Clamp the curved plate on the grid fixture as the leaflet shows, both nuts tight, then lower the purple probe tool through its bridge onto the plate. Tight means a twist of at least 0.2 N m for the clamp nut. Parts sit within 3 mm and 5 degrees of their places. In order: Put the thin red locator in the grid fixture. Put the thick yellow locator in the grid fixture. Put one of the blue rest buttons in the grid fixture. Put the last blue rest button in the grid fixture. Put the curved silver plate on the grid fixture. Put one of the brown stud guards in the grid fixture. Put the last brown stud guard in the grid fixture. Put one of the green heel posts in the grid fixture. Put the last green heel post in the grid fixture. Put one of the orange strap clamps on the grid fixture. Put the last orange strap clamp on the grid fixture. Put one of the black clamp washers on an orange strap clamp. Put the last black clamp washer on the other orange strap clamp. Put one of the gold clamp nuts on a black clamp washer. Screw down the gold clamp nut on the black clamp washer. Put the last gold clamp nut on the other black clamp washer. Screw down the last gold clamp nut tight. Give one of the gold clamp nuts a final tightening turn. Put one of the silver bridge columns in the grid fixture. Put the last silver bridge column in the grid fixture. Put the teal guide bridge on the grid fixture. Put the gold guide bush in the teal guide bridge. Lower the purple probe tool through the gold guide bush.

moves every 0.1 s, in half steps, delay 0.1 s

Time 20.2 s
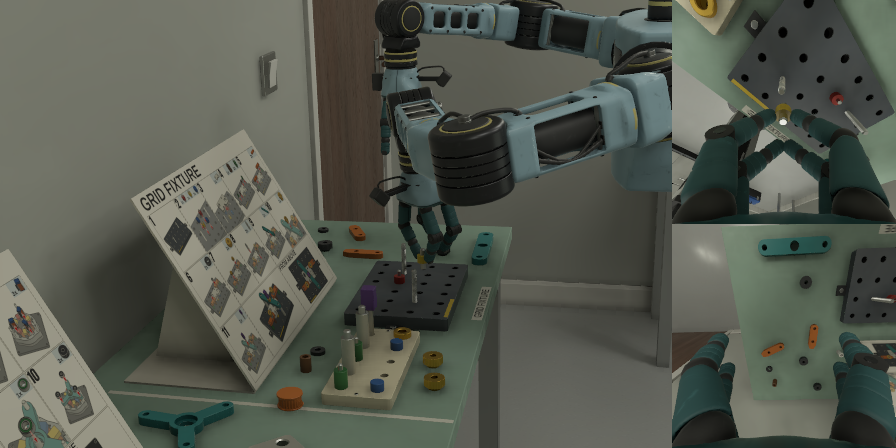C517 R525592689500600500472500404112t519434631i519566631m481566631r481434631e592547725 L529619610513599506449501586013t519513631i519485631m481494628r481507628e535563529

L497548521503494501500
L499534507
L501522502
L502514499
hold
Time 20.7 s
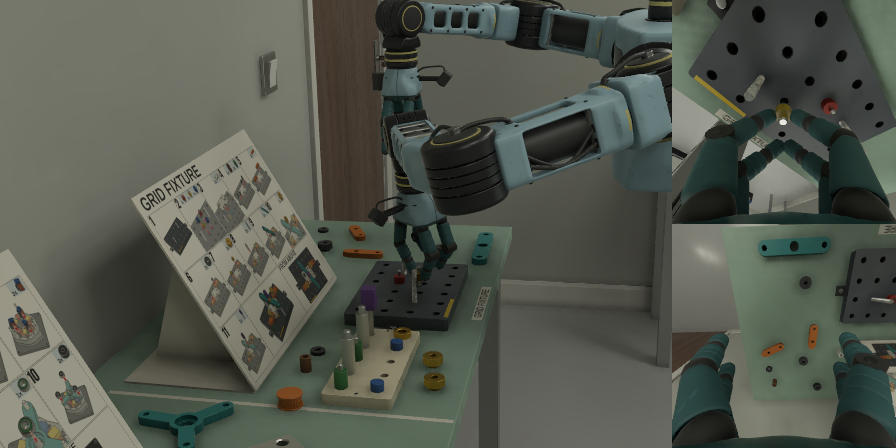C517 R525592688500600500472500404112t519434631i519566631m481566631r481434631e592547725 L528627615512599507446501584013t519513631i519485631m481494628r481507628e534568535

L502502499
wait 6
L501500497
hold
hold
hold
L503502501
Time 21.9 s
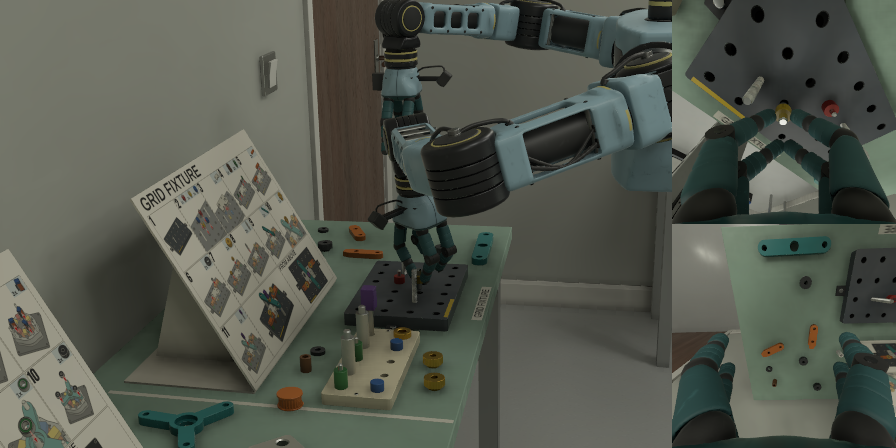C517 R525592688500600500472500404112t519434631i519566631m481566631r481434631e592547725 L528628615512599508446500584013t519513631i519485631m481494628r481507628e534568535

L503506501
L503510501
L503512501
L502512499
L502510499
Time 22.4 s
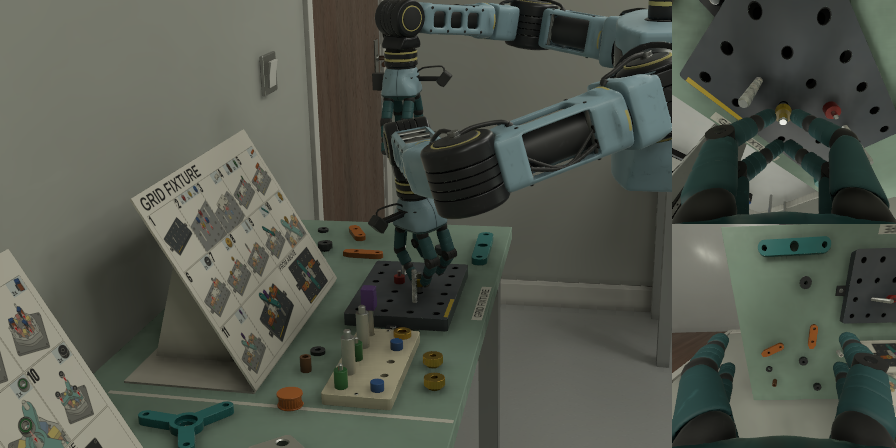C517 R525592688500600500472500404112t519434631i519566631m481566631r481434631e592547725 L528630615512599508446500584013t519513631i519485631m481494628r481507628e534569536

L502506499
hold
hold
hold
L502504499
L502508499
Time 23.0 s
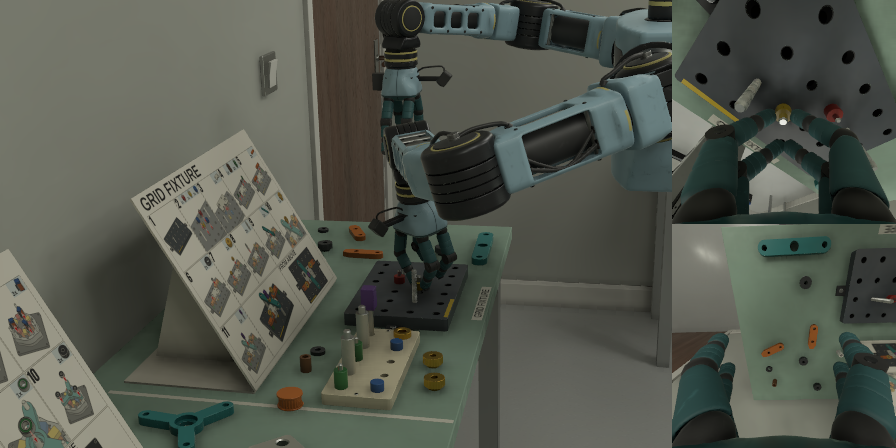C517 R525592688500600500472500404112t519434631i519566631m481566631r481434631e592547725 L528631615512599508446500584013t519513631i519485631m481494628r481507628e534569536

L502510499
L502510499
hold
hold
hold
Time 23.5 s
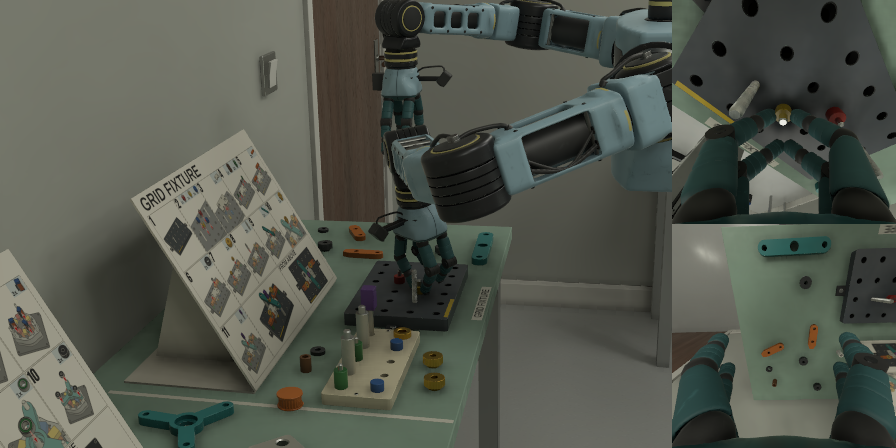C517 R525592688500600500472500404112t519434631i519566631m481566631r481434631e592547725 L528633615512599508446500584013t519513631i519485631m481494628r481507628e534570536

Lt500494498i500510496m500503499r500498499
L502498499t500498500i500503499m500501500r500499500
Lt500501500i500499500m500499500r500501500
L502494499t500503500i500497500m500497500r500503500
L502482499t500505500i500495500m500495500r500505500
L503464496t500507500i500493500m500490502r500509502
L506442490500502500500t500505500i500497500m500490502r500510502
L512426474500506500500m500491502r500509502
L521420439500512500500r500506502
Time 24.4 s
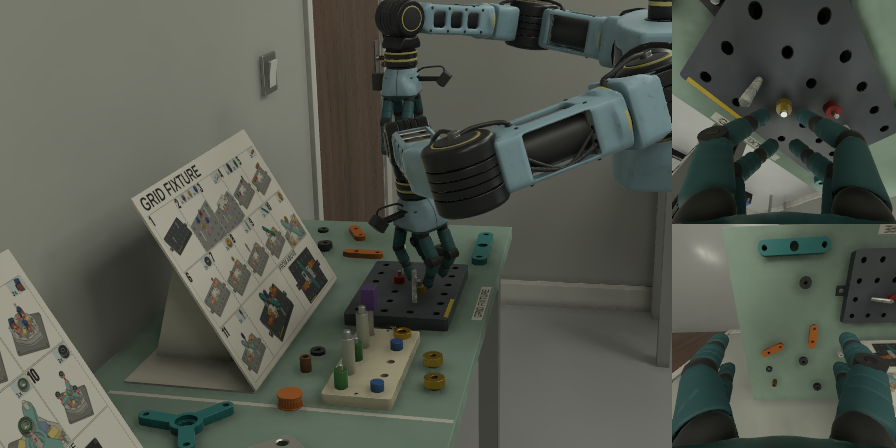C517 R525592688500600500472500404112t519434631i519566631m481566631r481434631e592547725 L529628615512599508446500584027t519521631i519478631m481485629r481515629e534568535

L528426398500522500500e533456408
L524446362500530500500m500498501
L510470342499536498500
L483494337497538499500
L457514341497538499500
